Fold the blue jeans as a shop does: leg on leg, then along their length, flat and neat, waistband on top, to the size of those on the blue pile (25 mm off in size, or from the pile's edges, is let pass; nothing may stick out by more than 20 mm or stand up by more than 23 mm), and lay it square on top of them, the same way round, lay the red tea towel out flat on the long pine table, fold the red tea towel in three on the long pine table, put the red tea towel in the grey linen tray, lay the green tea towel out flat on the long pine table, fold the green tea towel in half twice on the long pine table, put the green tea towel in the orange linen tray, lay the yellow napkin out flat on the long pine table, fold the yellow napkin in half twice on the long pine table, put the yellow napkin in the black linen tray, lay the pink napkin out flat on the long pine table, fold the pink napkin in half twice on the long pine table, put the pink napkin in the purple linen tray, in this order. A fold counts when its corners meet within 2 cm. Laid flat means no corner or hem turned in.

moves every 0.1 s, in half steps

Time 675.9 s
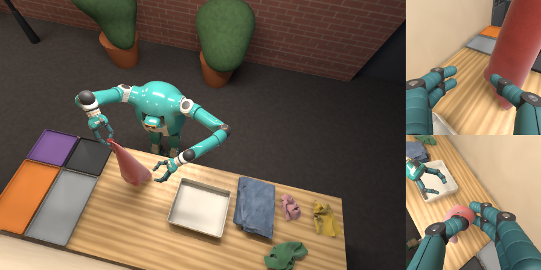C561 R398754377531572438429474434000t500495644i512502648m488500647e349768452 L451820359418545466467512594052t500535645i512466646m488466647e553807428

R505518505517526482500 L503510503501502506500
R503516505516526480500 L503512503501502506500
R501516506516526480500 L503512505501504504500
R501516506516526480500 L503510505501504504500
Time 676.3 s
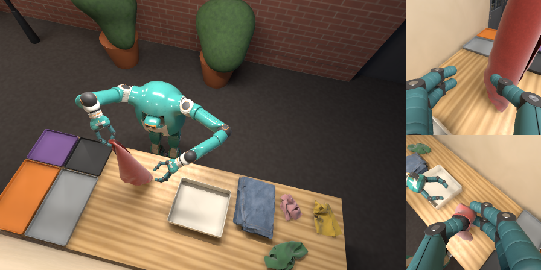C561 R399758378530575441415493448000t500496644i512503648m488500646e348768452 L452822360415542468469510595053t500535645i512466646m488466647e555809429

R503514505516526480500 L505510503501502504500
R505512503517526482500 L503508505501502504500
R505508503517526482500 L503508505499504504500
R505508503516526480500 L503510505501504504500
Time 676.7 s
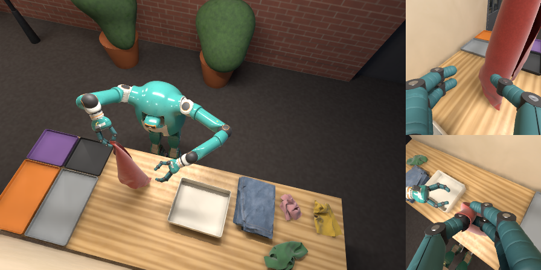C561 R399760379529578445407511466000t500496644i512503648m488500646e349769451 L452824361413540470471509595053t500535645i512466646m488466647e556811430

R503508503516526480500 L503514505501504504500
R503506503516526480500 L502512508501504504500
R503504503516526480500 L504512507501502504500
R502502502517526482500 L506510507501502504500
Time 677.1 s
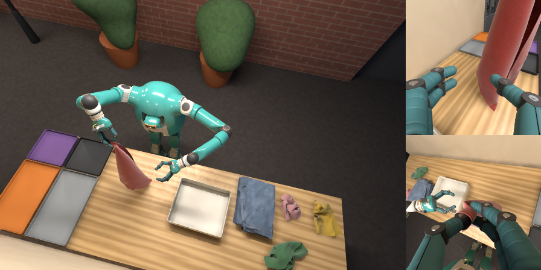C561 R400762380531580449405528487000t500496644i512503648m488499646e350769451 L453826362412537472472507596053t500535645i512466646m488466647e557814431

R502500502517526482500 L506510507501504504500
R503500503514526481500 L505512505501504506500
R503500503514528481500 L503512503
R503500503514528481500 L503510505501502504500
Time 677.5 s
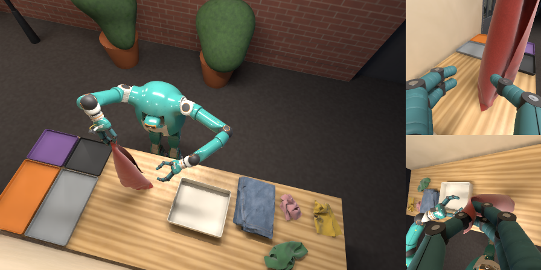C561 R401762380532581451410542510000t500496644i512503648m488499646e351768450 L454829364410535474474506596053t500535645i512466646m488466647e558816432

R504500501514526481500 L505510505501504504500
R504502499514526479500 L505512505501504504500
R502500502514526479500 L503512505501502504500
R501500504514526481500 L501510506501502504500
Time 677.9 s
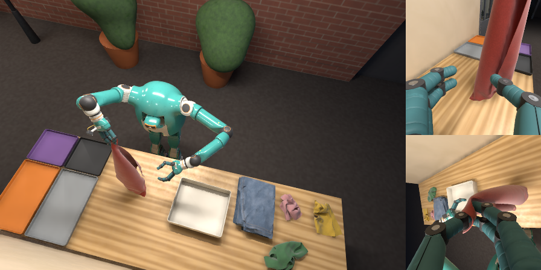C561 R401762381535581453421553532000t500496644i512504648m488499646e351768450 L455831365408532476476505597053t500535645i512466646m488466647e559819433

R501500504516526480500 L501508506501504506500
R503500503516526480500 L503512505
R502500502514526481500 L505512505501502504500
R502500502514528481500 L503512505499504504500
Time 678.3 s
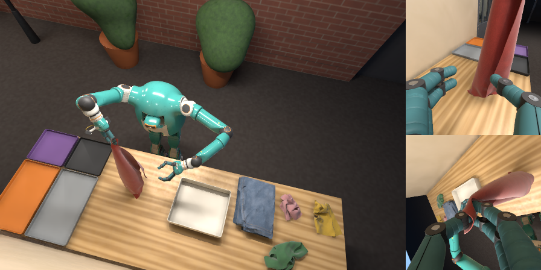C561 R402762381538581455438558553000t500496644i512504648m488499646e351768450 L456833366407529478478503598053t500535645i512466646m488466647e560822434

R500500502514528481500 L503512503499504504500
R500500502514526481500e493498506 L505510503501502506500
R500500502514526481500e491498506 L505510505501502504500
R500500502514526479500e491500504 L503510505501504504500e500506502
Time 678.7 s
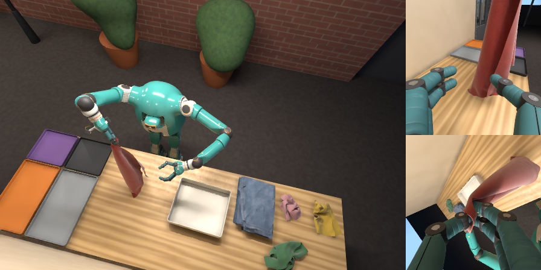C561 R402762382541580456459559570000t500496644i512504648m488499646e349768451 L456836367405526481481502598053t500535645i512466646m488466647e561825435

R500502500516526478500 L503512505501504504500
R503496503514526479500 L503508505501504504500
R502502500514526481500 L504514507503502503500
R502498500514526481500 L504512507501502504500e503524503
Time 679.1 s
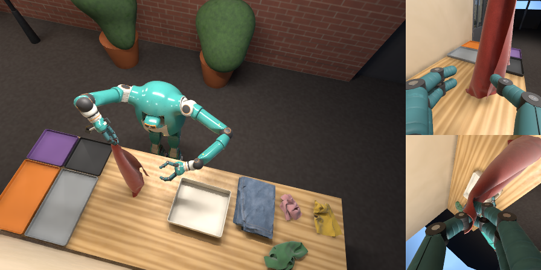C561 R403762382545578456483555582000t500496644i512504648m488499646e347769452 L457838368404523483483501598053t500535645i512466646m488466647e561827436

R502496502513524483500 L503508505501502504500e501528504
R502500500511520485500 L501508504501504504500
R503496503508514488500 L502502502
R500502500507508492500 L502508502
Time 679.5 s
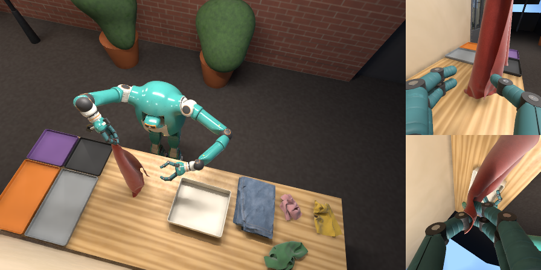C561 R403762382547577456500550587000t500497644i512504648m488499646e346769452 L458839369403521485485500599053t500535645i512466646m488466647e561832436

R500502500
R500500502500502500500
hold
hold
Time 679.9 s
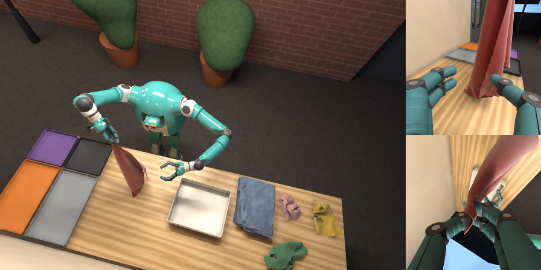C561 R403762382547577456501549587000t500497644i512504648m488499646e346769452 L458839369403521485485500599053t500535645i512466646m488466647e561832436

hold
R500500498
hold
hold
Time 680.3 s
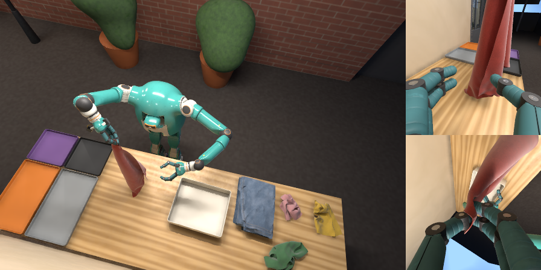C561 R403762382547577456501549587000t500497644i512504648m488499646e346770452 L458839369403521485485500599053t500535645i512466646m488466647e561832436

hold
hold
hold
hold
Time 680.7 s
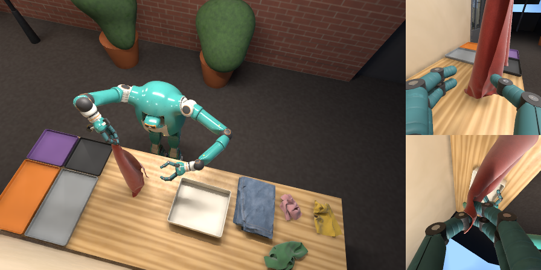C561 R403762382547577456501549587000t500497644i512504648m488499646e346769452 L458839369403521485485500599053t500535645i512466646m488466647e561832436

hold
hold
hold
hold
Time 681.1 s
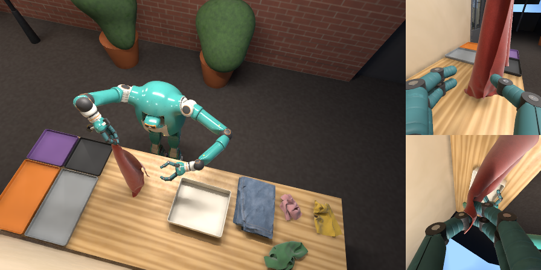C561 R403762382547577456501549587000t500497644i512504648m488499646e346770452 L458839369403521485485500599053t500535645i512466646m488466647e561832436

hold
hold
hold
hold
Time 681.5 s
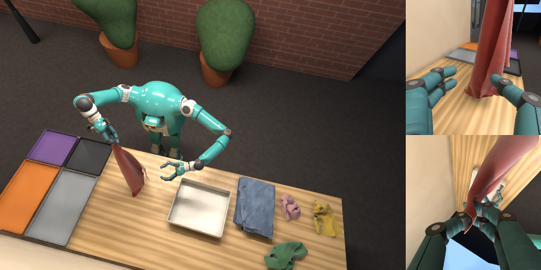C561 R403762382547577456501549587000t500497644i512504648m488499646e346770452 L458839369403521485485500599053t500535645i512466646m488466647e561832436

hold
hold
hold
hold
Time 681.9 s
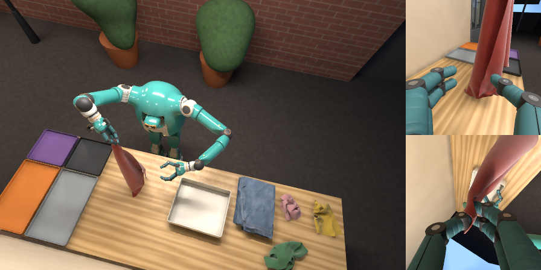C561 R403762382547577456501549587000t500497644i512504648m488499646e346770452 L458839369403521485485500599053t500535645i512466646m488466647e561832436

hold
hold
hold
hold
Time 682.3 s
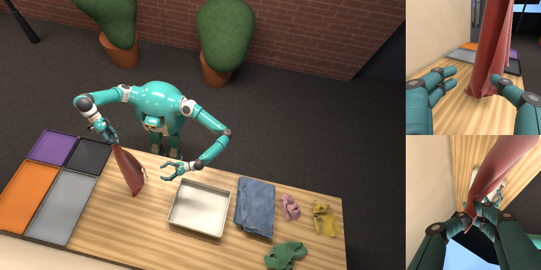C561 R403762382547577456501549587000t500497644i512504648m488499646e346770452 L458839369403521485485500599053t500535645i512466646m488466647e561832436

hold
hold
hold
hold
R500498500498498502500 L500502500
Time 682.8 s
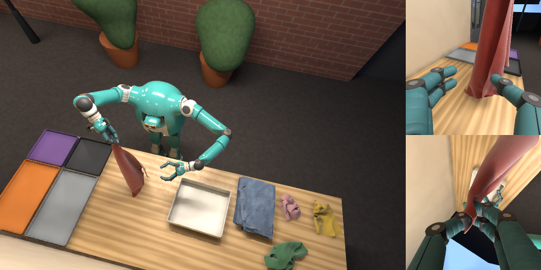C561 R403762382547577456501549587000t500497644i512504648m488499646e346770452 L458839369403521485485500599053t500535645i512466646m488466647e561832436

R498494498495494505500 L500504502
R498490500490490508500 L499508506500498500500
R500488500486486511500 L498510509e504508507
R500486502483482516500 L498512511502496498500e504510509
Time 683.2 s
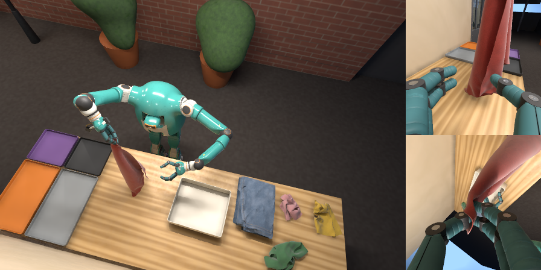C561 R403760382545576454492555583000t500497644i512504648m488499646e347769452 L458841370404521484484500599053t500535645i512466646m488466647e561833437

R502484500481480518500 L496514511502496498500e506508509
R500484498481478518500 L499516513502496498500e506502511
R497486497481478518500 L499518515501496496500
R498480500480478519500 L501514512499496496500
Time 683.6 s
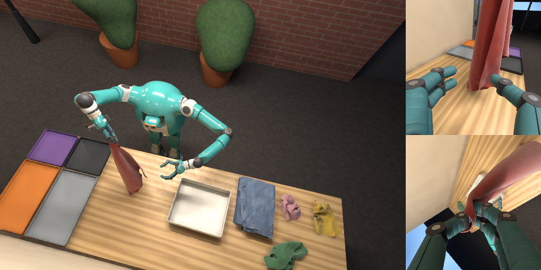C561 R403756382543576450471564572000t500497644i512503648m488500646e349767453 L457844373405524481481500598053t500535645i512466646m488466647e563833440

R498488498480480519500 L499520513
R498486500480480519500 L499516513502496498500
R497482503480478519500 L496514511
R497482503480478519500 L497514513500496498500
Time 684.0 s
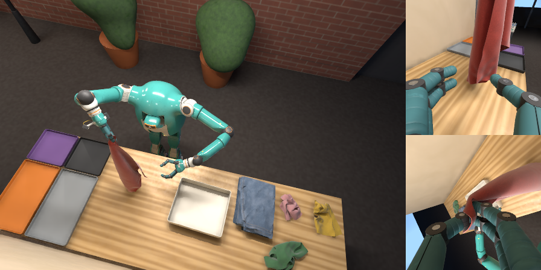C561 R402753382540573445452568555000t500497644i512503648m488500647e349766454 L457848375406525479478500598053t500535645i512466646m488466647e564832441

R496484501480480519500t500522486 L497514513499496496500
R499496496500500500500 L501496496500502500500
hold
hold
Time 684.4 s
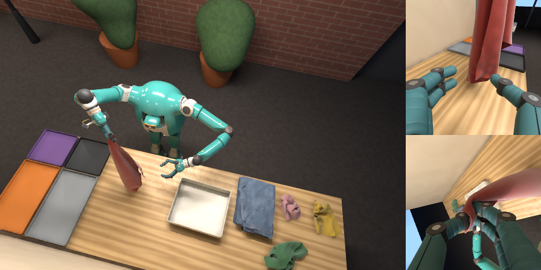C561 R402752382540573445449568553000t500497644i512503648m488500647e349765454 L457848376406526479478500598053t500535645i512466646m488466647e564833442

hold
R500500502
hold
hold
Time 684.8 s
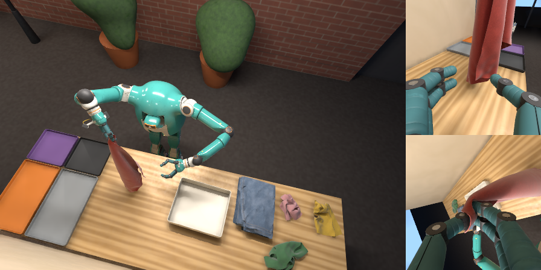C561 R402753382540573445449568553000t500497644i512503648m488501647e349765454 L457848376406526479478500598053t500535645i512466646m488466647e564833442

hold
hold
hold
hold
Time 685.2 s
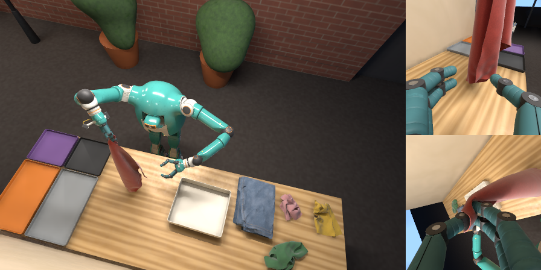C561 R402753382540573445449568553000t500497644i512503648m488501647e349765454 L457848376406526479478500598053t500535645i512466646m488466647e564833442

hold
R500500500
hold
hold
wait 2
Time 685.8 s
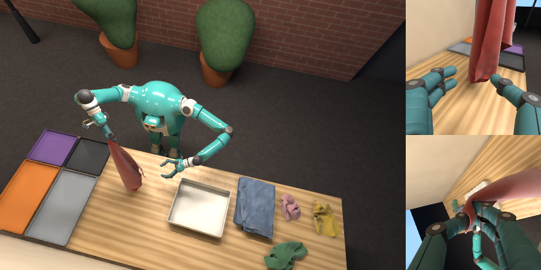C561 R402753382540573445449568553000t500497644i512503648m488501647e349765454 L457848376406526479478500598053t500535645i512466646m488466647e564833442

hold
hold
hold
hold
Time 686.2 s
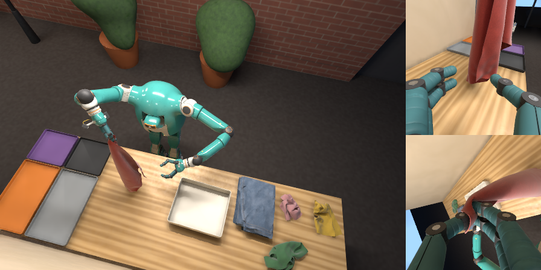C561 R402753382540573445449568553000t500497644i512503648m488501647e349765454 L457848376406526479478500598053t500535645i512466646m488466647e564833442

hold
hold
hold
hold
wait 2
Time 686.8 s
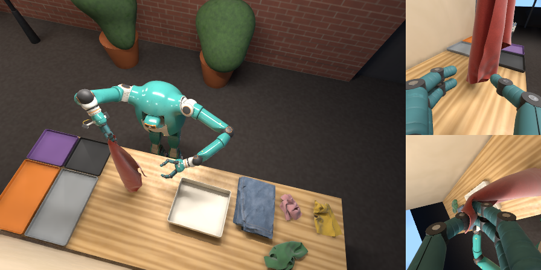C561 R402753382540573445449568553000t500497644i512503648m488501647e349765454 L457848376406526479478500598053t500535645i512466646m488466647e564833442

L495506497500502500500t500499500i500501500m500502499
L492512493500504500500t500495500i500505500m500506499
L486524491500508498500m500505500
L477536489500514498500t500495500m500505500
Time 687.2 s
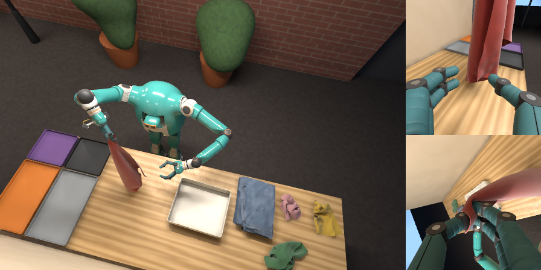C561 R402753382540573445449568553000t500497644i512503648m488501647e349765454 L454852374405526483483500599045t500532645i512470646m488470646e562836439

L468544486500518498500m500502500
L464548485499518496500t500491498i500507499m500507499
L461546488499520496500t500497500i500502500m500502500
L459542492501520496500t500492498i500506499m500506499
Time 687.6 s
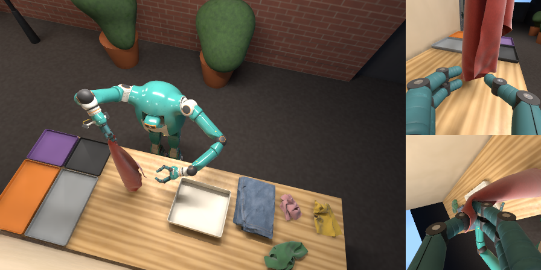C561 R402753382540573445449568553000t500497644i512503648m488501647e349765454 L446862372404528498498501600034t500526645i512474646m488475646e553845431

L459538499501520496500t500503501i500498501m500498501
L458534503499518496500t500504501
L454528506500514498500
L453522508500508498500m500498500e467508479
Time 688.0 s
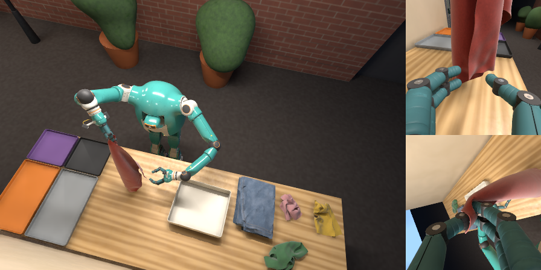C561 R402753382540573445449568553000t500497644i512503648m488501647e349765454 L437869373405530509510500600039t500528645i512473647m488473647e543851424

L449520511500506498500e469506480
L449518511500504500500e468510482
L451518509500504500500
L454510506
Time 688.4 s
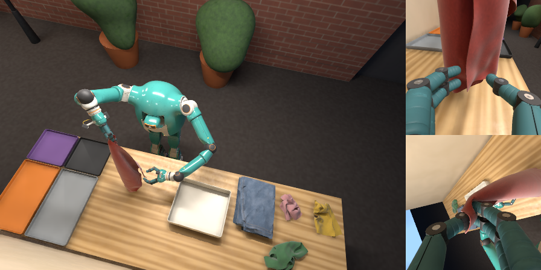C561 R402753382540573445449568553000t500497644i512503648m488501647e349765454 L426873375406530513514501599040t500529645i512472647m488472647e536853420

L466506505500502500500
L478504505
L490502502
hold
